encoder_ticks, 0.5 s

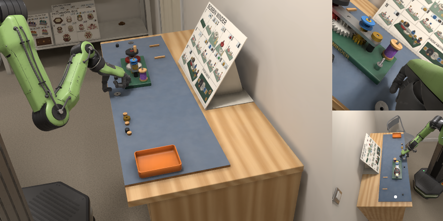R joints -16 29 136 -93 52, 365 -297 29, 0 0 -100, 80 -60 0, 24, tips 16 20 107, 17 74 108, 6 43 75, -10 40 66. Torso joints 700. Base. Camera -562 -1234 780, 66 50 -55, 57 -82 -6
1870,2380,3591,992,2634,24,16,20,107,17,74,108,6,43,75,-10,40,66,700,0,0,2048

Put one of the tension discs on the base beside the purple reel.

1854,2376,3571,1038,2619,23,16,20,107,17,73,108,6,43,74,-10,40,66,700,0,0,2048
